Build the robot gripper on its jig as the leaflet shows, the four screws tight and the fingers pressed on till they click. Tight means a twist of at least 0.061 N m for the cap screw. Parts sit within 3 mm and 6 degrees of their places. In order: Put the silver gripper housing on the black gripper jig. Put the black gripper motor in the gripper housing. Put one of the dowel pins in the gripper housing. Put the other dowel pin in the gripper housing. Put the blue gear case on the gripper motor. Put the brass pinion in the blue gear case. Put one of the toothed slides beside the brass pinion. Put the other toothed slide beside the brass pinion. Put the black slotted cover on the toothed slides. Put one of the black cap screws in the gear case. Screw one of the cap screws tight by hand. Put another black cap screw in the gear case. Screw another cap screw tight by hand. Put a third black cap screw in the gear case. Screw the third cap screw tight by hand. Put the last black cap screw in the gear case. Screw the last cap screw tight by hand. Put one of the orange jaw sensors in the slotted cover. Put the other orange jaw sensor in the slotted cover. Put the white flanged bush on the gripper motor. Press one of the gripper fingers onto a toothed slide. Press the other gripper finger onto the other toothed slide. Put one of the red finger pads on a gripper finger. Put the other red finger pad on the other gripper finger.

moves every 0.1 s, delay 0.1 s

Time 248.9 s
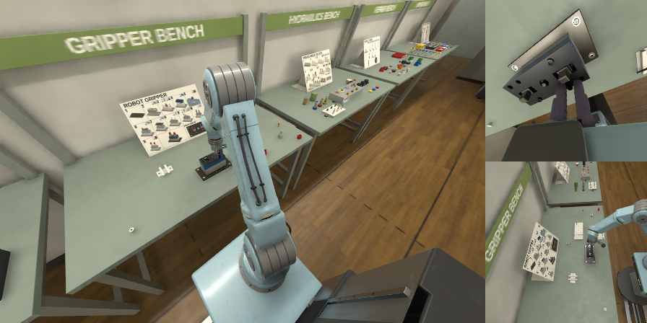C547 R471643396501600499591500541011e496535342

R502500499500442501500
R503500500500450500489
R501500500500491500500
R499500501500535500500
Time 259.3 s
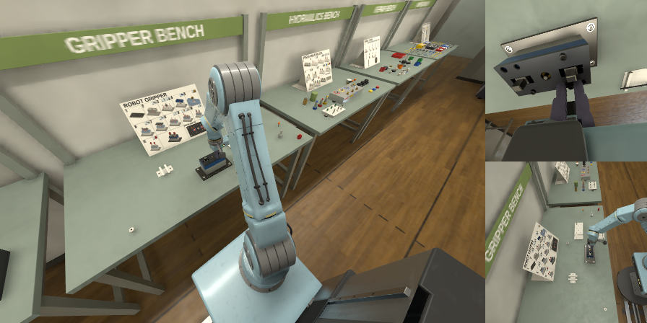C547 R471643396501600500572500569011e498534342

R502500500500450500489
R501500500500490500500
R500500501500535500500
R498500501500555500500
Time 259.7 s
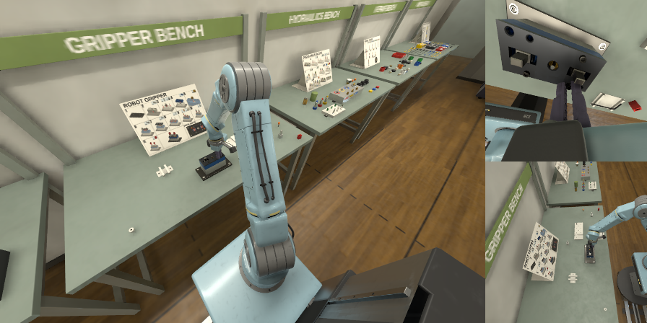C547 R472643396500600500541500591007e503535344

R498500501500559500500e485499495
R498500501500560500500
R498500501499560500500
R498500501499559500500
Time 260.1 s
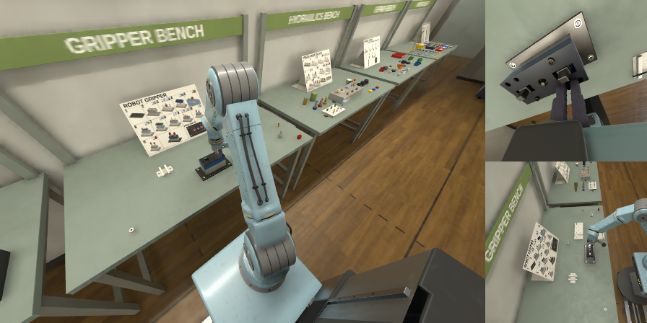C547 R472643396501600500596500526006e496535342

R498500501500551500515
R498500499500510500505
R497500498500466500500
R500500499500445500500
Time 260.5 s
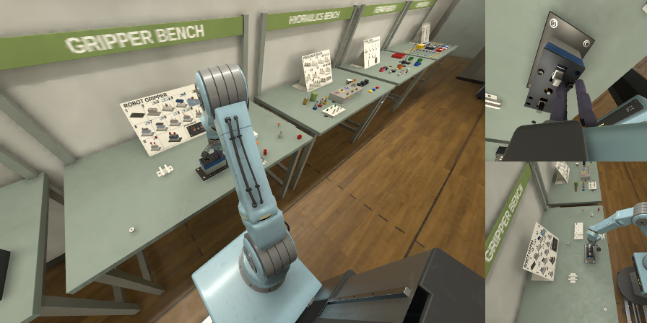C547 R471643396501600500599499488012e491535340

R500500498500442500500
R501499497500442500500
R502499498500442500500
R503500499500441500500
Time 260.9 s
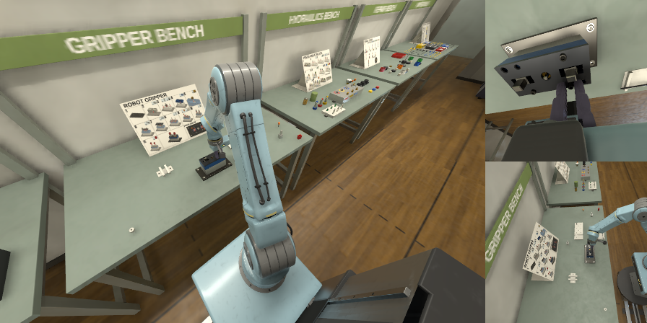C547 R471643396501600500572500569012e498535343

R503501500500445500500
R502500500500466500500
R500500500500489500500
hold
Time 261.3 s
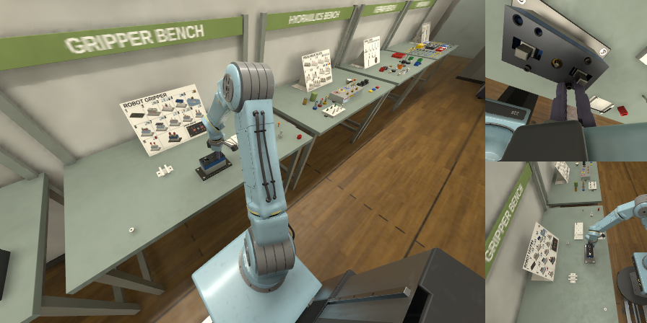C547 R472643395501600500517500599012e505535345

hold
hold
R499500500500520501488
R499500501500540501500
R499500501499546500500
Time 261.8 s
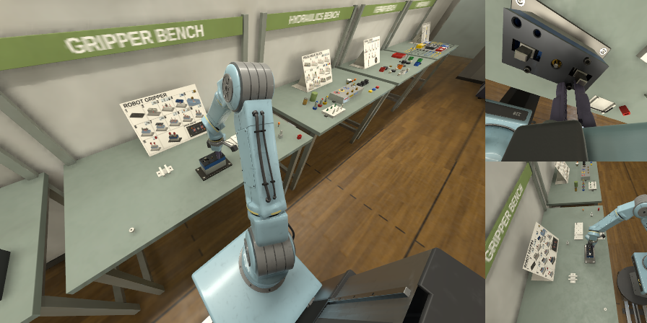C547 R472643395500600500528500596011e504535345

R499500501499547500500
R499500500500547500500
R499500500500547499500
R499500500499547499500
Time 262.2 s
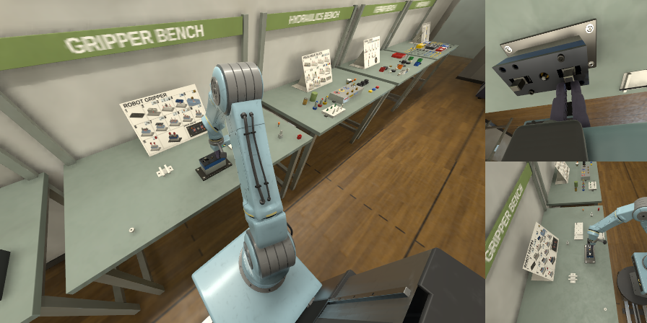C547 R472643396500600500584500554007e498535342

R499500500499547500500
R499500500499547500500
R499500500499539500514
R498500499500502500504
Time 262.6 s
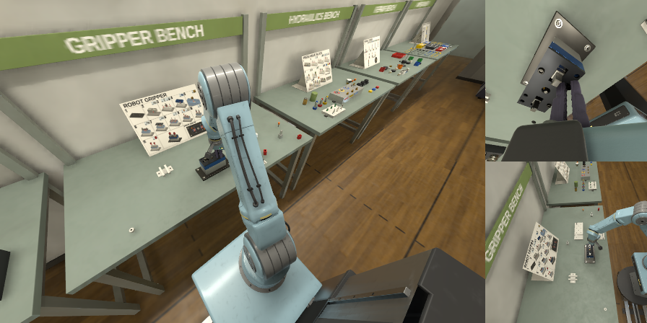C547 R472643397501600500599499485007e491535340

R498500499500462500500
R500500498500444500500
R501499497500441500500
R501499497500441500500
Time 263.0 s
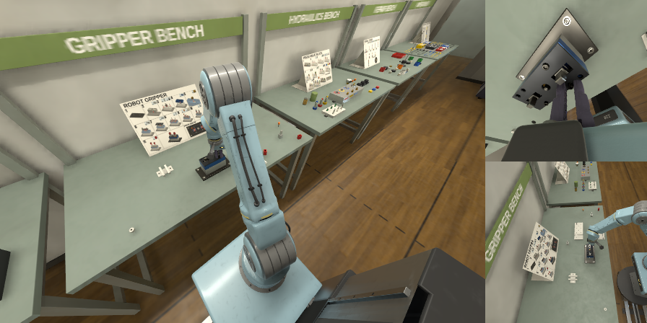C547 R471643396501600499598500520011e494535341

R502500498500441500500
R502501499500441500500
R503500500500450501489
R501500501500491501500
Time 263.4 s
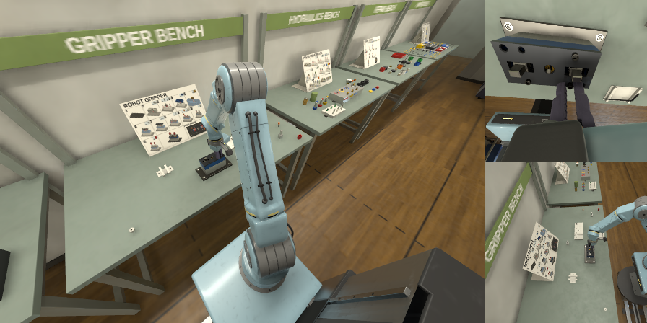C547 R472643395501600499546500589011e502535344

R499500501500536500500
R498500501500556499500
R498500501500559500500
R498500501500559500500
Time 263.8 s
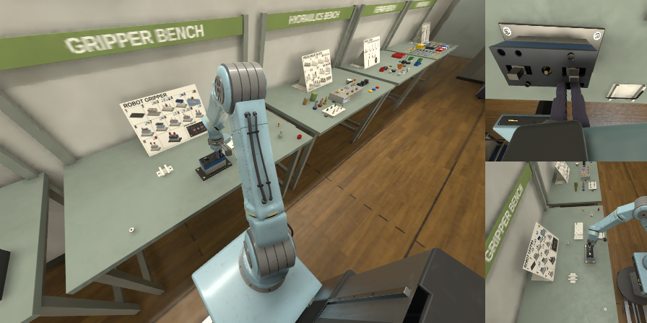C547 R472643396500600499569500573007e500535343

R499500501499560500500
R499500501499559500500
R499500501499550500514
R498500500499509500505e500501501
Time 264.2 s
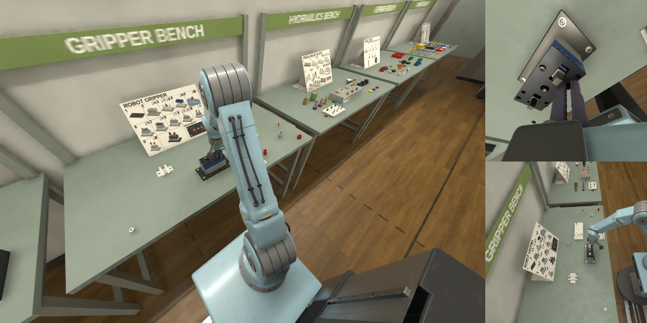C547 R472643397500600500600500492006e491535340

R497500498500466500500
R500500498500445500500
R500500497500441500500
R501500498500441500500
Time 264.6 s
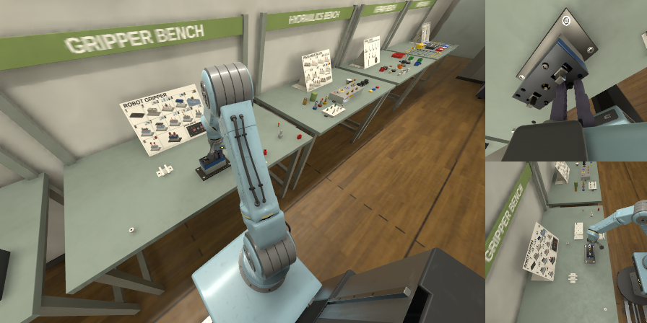C547 R471643396500600499598500520012e494535341

R502499498500441500500
R502500499500441501500
R503500500500450501488
R501500501500491500500
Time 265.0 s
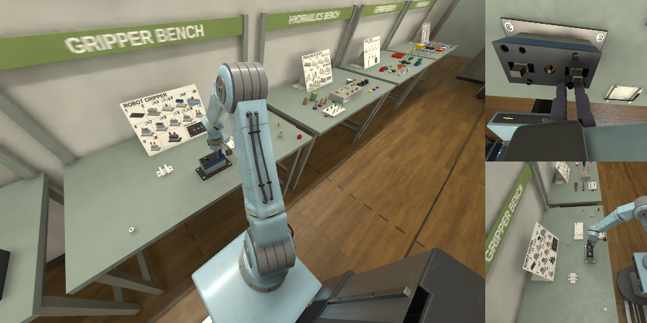C547 R472643395500600499546501589012e503535344

R499500501500535500500
R498500501500555500500
R498500501500559500500
R498500501500559499500
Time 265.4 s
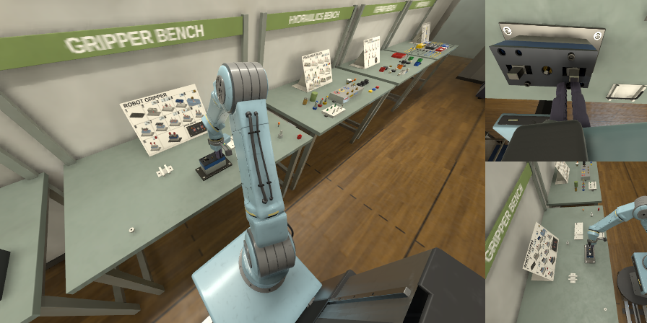C547 R472643396500600499568501573007e500535343

R499500501500558499500
R499500501499559500500
R499500501499551500514
R498500500500509500504
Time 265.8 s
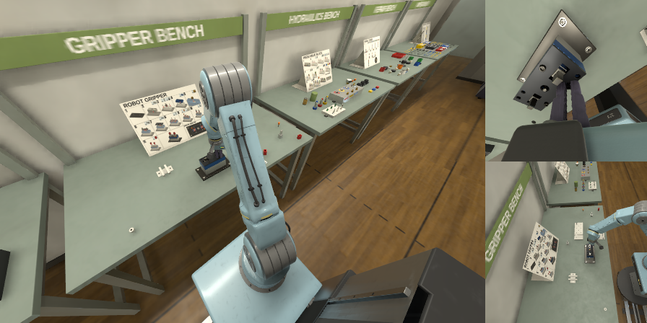C547 R472643397501600500600499492007e492535340

R498500499500465500500
R500500498500445500500
R501500498500441500500
R501500497500441501500
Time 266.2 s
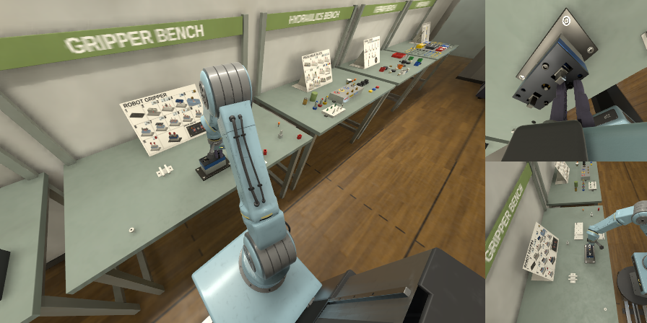C547 R471643396501600499598499520011e494535341

R502500498500441501500
R502500499500441500500
R502500500500450500489
R501500500500491500500
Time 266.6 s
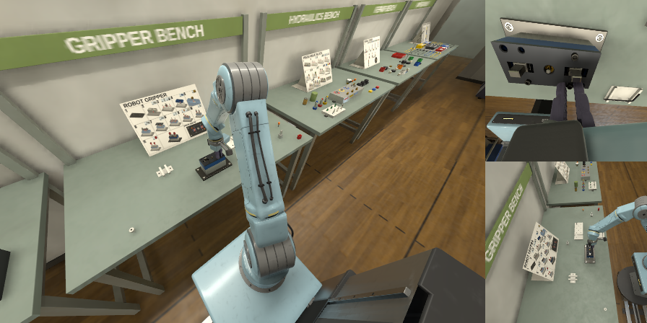C547 R472643395500600499546501589011e502535344

R500500500500535500500
R499500501500556500500
R499500501500560500500
R499500501500561499500
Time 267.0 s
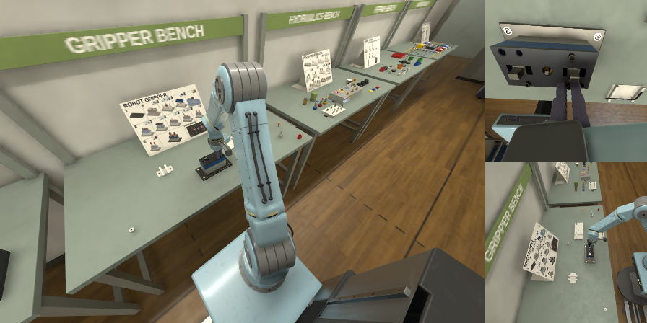C547 R472643396500600499568501574007e500535343

R499500500499560500500
R499500501499560500500
R499500500499556500500e485502495
R499500500499535500500
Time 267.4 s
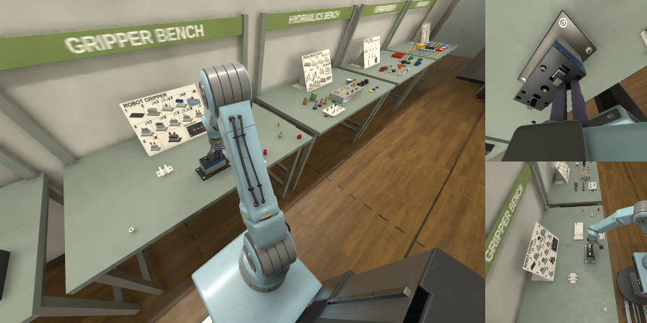C547 R472643397500600500600500493007e492535340

hold
R498500499500503500500
hold
hold
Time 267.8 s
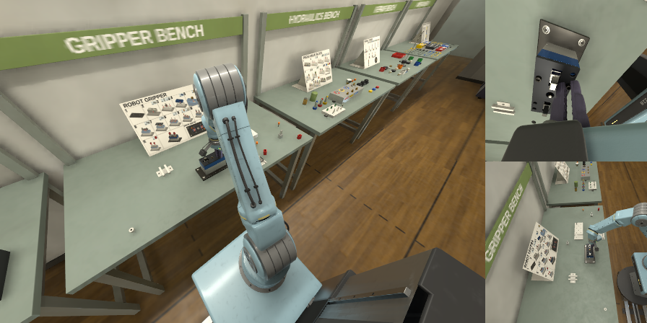C547 R472643397501600500593499463007e489535339

R497500497499476501514
R496500496499451501504
R497500497500442501500
R500500498500442500500
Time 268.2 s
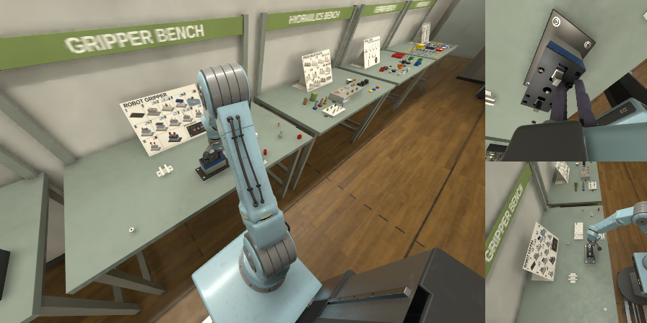C547 R471643396500600499600500498017e493535341

R501499498500441500500
R501499498500441501500
R502500499501441501500
R502501500501450501489
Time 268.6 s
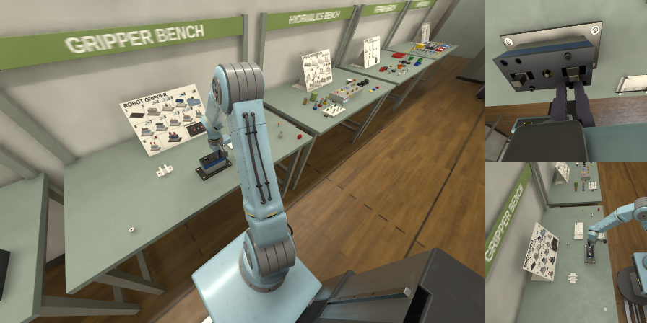C547 R471643395500600498564501577011e501535344

R501500500500491500500
R500500500500535500500
R498500500500556500500
R498500500499560500500
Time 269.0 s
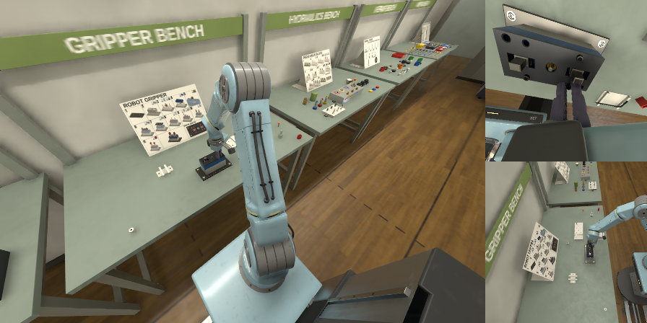C547 R472643396500600500551500586007e502535344

R498500500499560500500
R498500500499560500500
R498500500499560500500
R498500499499552500514
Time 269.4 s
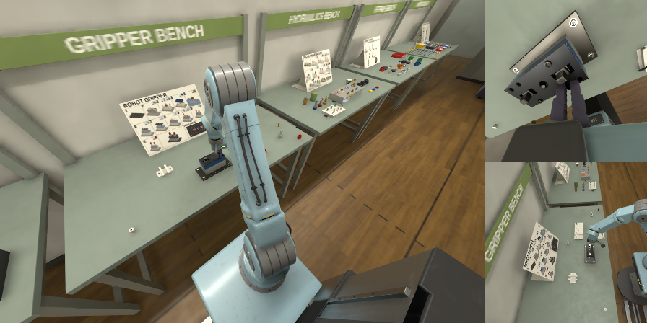C547 R472643397500600500599500515007e494535341

R497500498499511500505
R496500497499467500500
R500499498500446500500
R501499498500442501500
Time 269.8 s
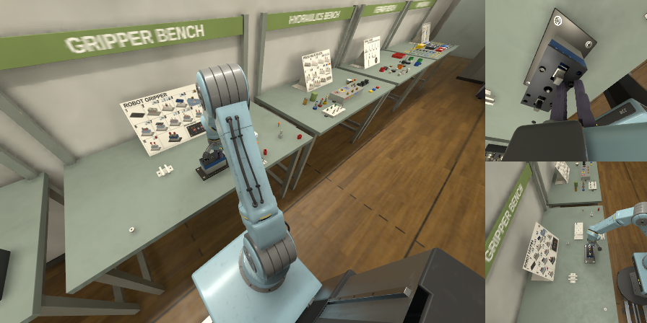C547 R471643396500600499600500498012e492535340

R501500498500442501500
R502501498500442500500
R502500498500441500500
R502499500500449500488
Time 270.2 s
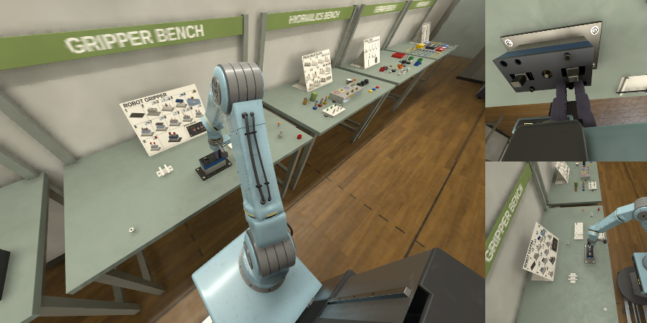C547 R471643395500600499565501576012e500535343

R501500501500491500500
R499500501500535500500
R498500500500555500500
R498500500500560500500
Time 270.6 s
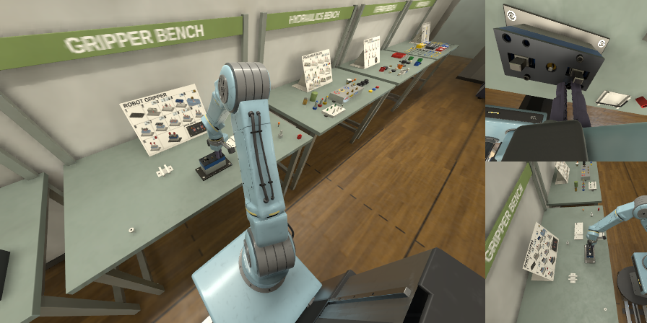C547 R472643396500600499550501586007e502535344

R498501500500560500500
R498501499499560500500e484501494
R498501499499561500500
R498500499499552500515
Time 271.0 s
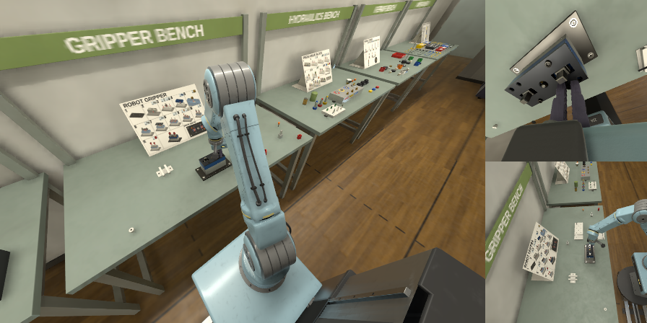C547 R472643397500600500599500515007e494535341

R497500498499511500504
R498500498499466500500
R500500499500446500500
R500500498500442501500
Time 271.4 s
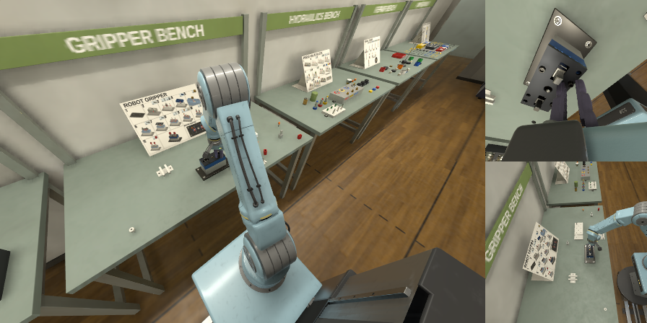C547 R471643396500600499600500499011e493535341

R501500497500441501500
R502500498500441500500
R502500499500442500500
R502500500500450501489
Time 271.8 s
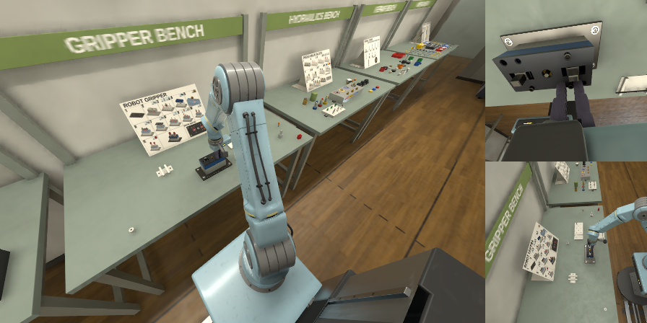C547 R471643395500600499564501577011e501535343

R501500500500491501500
R499500500500535500500
R498500500500556499500
R498500500500560499500
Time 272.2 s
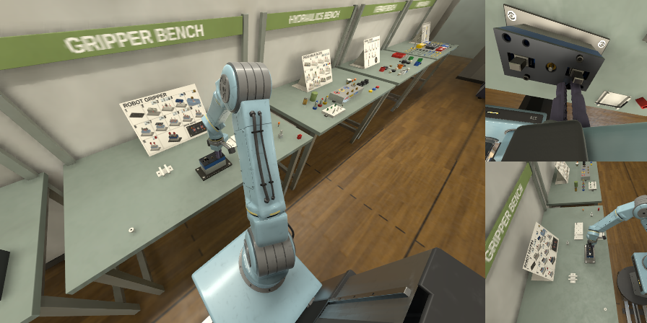C547 R472643396500600499550501586007e502535344

R498500499499561500500
R498500499499560500500
R498500499499560500500
R498500499499552500515
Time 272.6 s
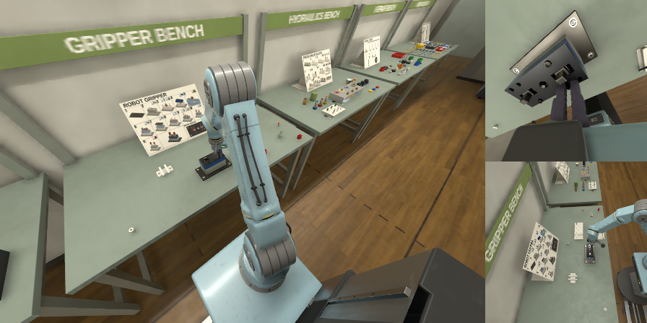C547 R472643396500600500599500515006e494535341

R497500498499511500505
R497500497499467500500
R500499499500446500500
R500499498500441501500
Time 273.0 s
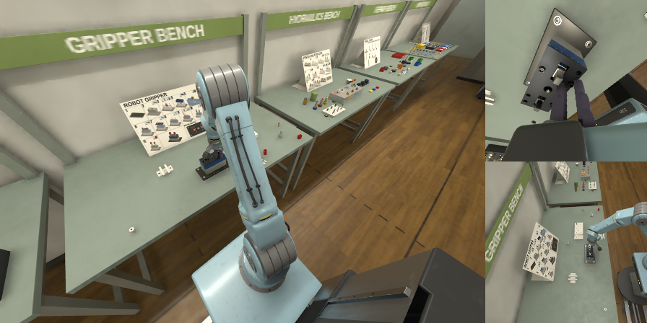C547 R471643396501600499600499498012e492535340

R501500497500441501500
R502500498500442500500
R502500499500442500500e521501509
R502500500500449501488
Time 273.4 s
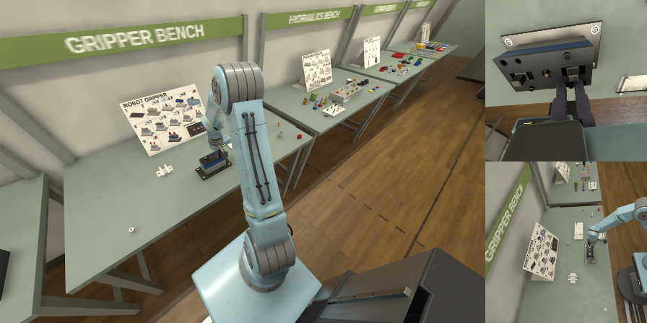C547 R471642395500600499565501576012e500534343

R501500501500490501500
R499500500500535500500
R498500500500556499500
R498500500500561499500
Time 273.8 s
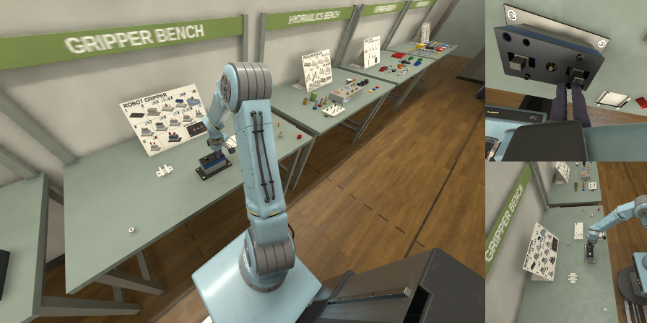C547 R472643396500600499550501587007e503535344

R498500500500560500500
R498500500499560500500
R498501500499561500500
R498500500499553500514
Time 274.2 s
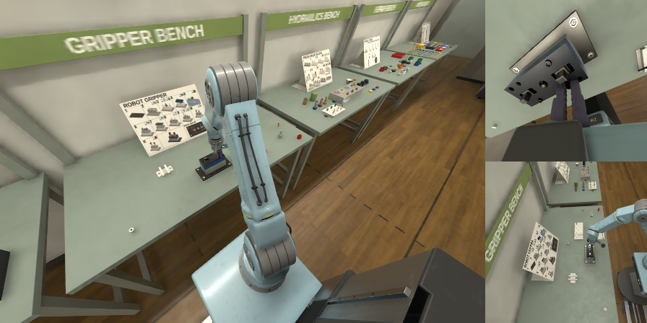C547 R472643396500600500599500516007e495535341

R497500498499510500505
R496501497499466500500
R500500498500446501500
R501500498500442501500
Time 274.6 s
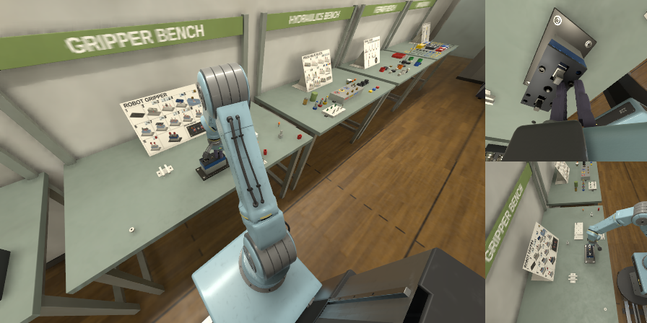C547 R471643396501600499600499498012e492535341

R501499498500442501500
R501500498500441500500
R502500499501442500500
R503500500501445501500
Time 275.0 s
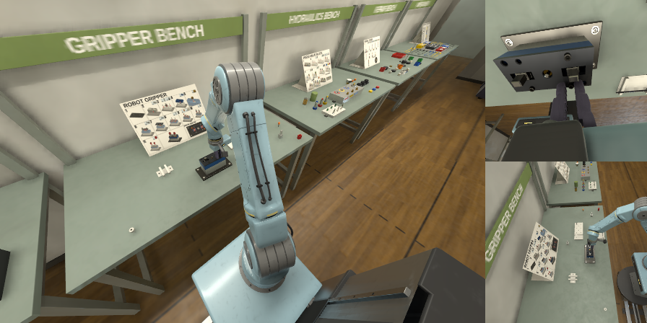C547 R471643395500600498565501576012e500535344

R502500500500467501500
R501500500500489500500
hold
R500500500
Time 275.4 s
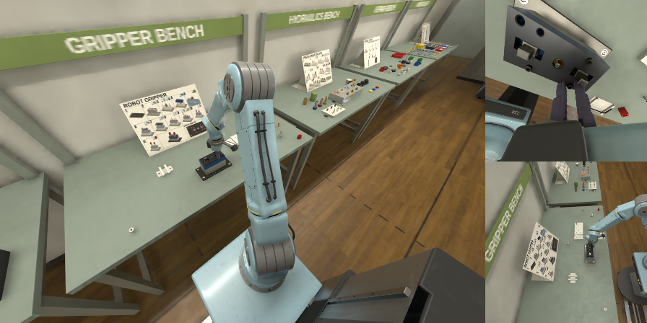C547 R472643395500600499517501598012e505535345

R500500500500504500488
R500500501500525500500
R500500501500547500500
R499500500500557500500
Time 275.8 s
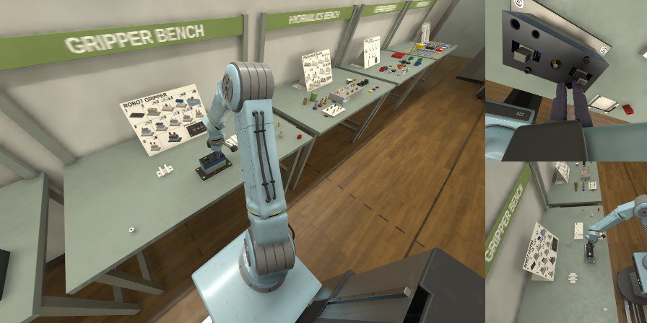C547 R472643395500600499532501595008e504535345

R499500501500559500500
R499500501499559500500
R499500501499560500500
R499500501499559499500
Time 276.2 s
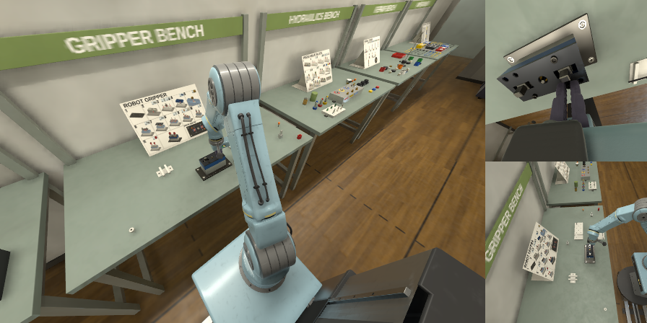C547 R472643396500600500593500536006e496534342

R499500501499550500514
R498500499500509500505
R498501498500465500500
R500500498500445500500
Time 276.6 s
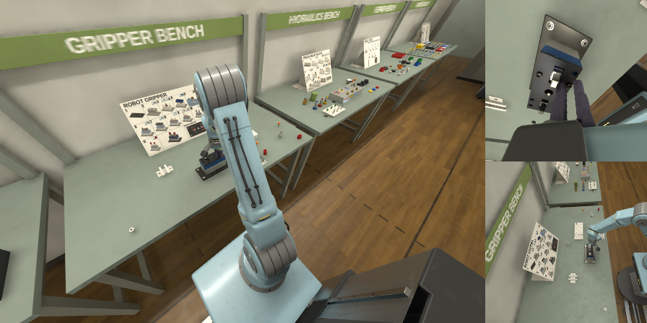C547 R472643396500600500598500479011e491535340

R501500498500441500500
R501500497500442500500
R502500498500441500500e523500509
R502500499500441500500
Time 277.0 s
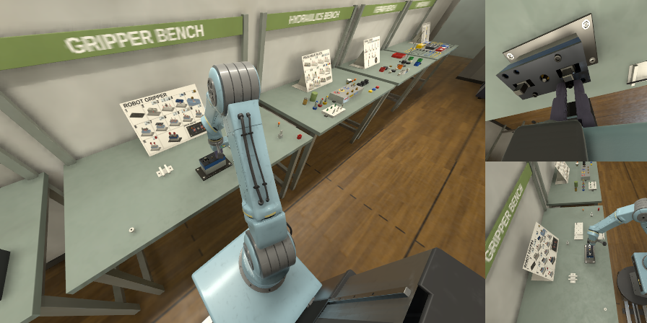C547 R472643396500600499580500560011e498534342

R502500500500449500489
R500500500500490500500
R500500501500535501500
R498500501500556500500
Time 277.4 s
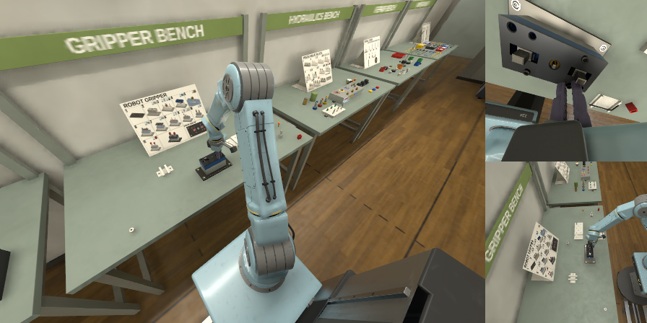C547 R472643395500600499534501594008e504535345

R499500501500560500500
R499500501500560500500
R499500501499559500500
R499500501499559500500
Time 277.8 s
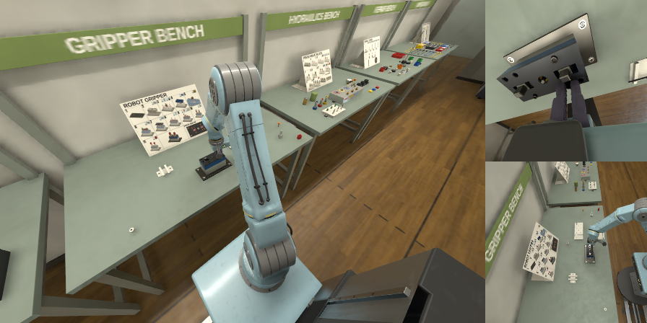C547 R472643396500600500594500535007e497534342

R499500501499551500514
R498500499499509500505
R499500499500465500500
R501499499500445500500
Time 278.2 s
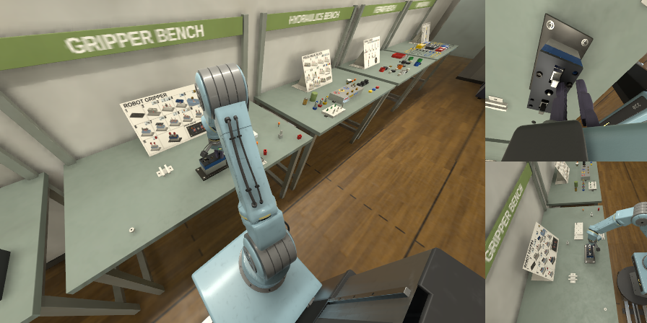C547 R471643396500600499598500479012e491535340

R500499497500441500500
R501500497500441500500
R502500498501442500500
R502500499500442500500
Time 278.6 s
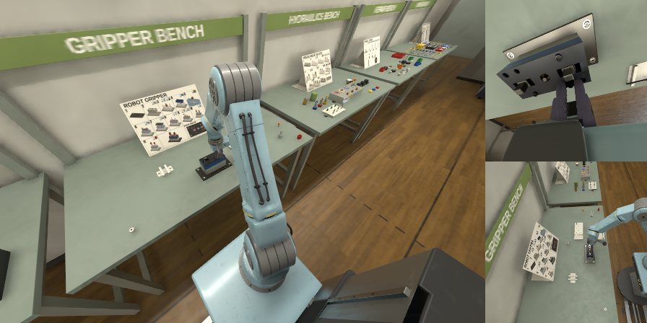C547 R472643396500600499580500561012e499535343

R502500500500449500488
R501500501500491501500
R499500501500535501500
R498500501500556500500
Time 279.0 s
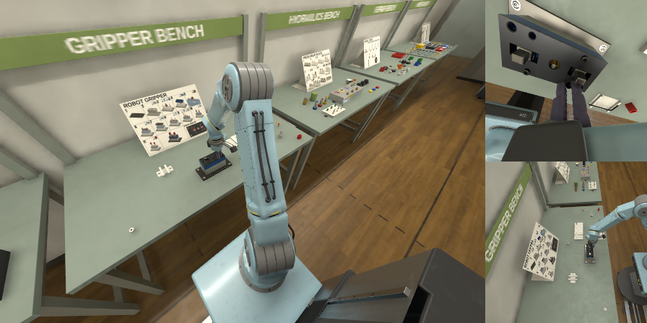C547 R472643395500600499534501594008e504535345

R498500501500559499500
R499500501499560499500
R499500501499559500500
R499500501500559500500
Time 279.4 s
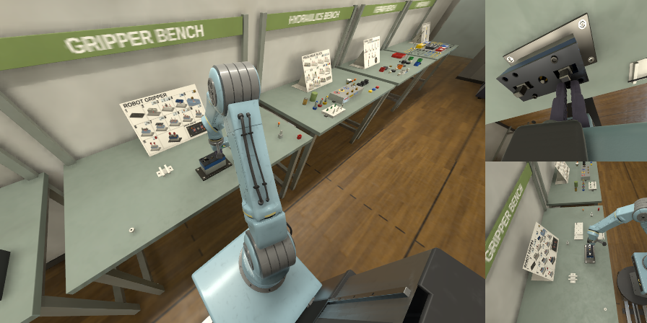C547 R472643396500600499593500536007e496535342

R499500501500551500514
R498500499499509500505
R499500499499465500500
R500500499500445500500
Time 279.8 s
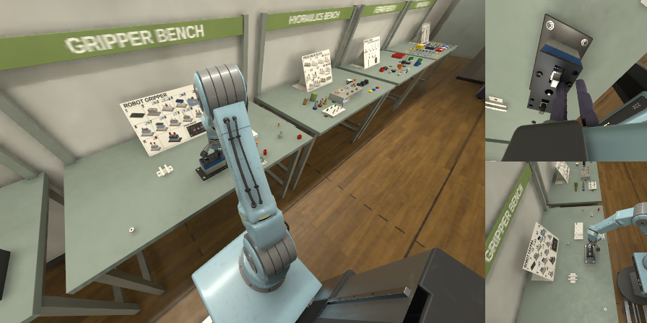C547 R471643396500600499598499478012e491535340

R500500498501441500500
R501500497500440501500
R502500498500441501500
R503500499501442500500e522501508
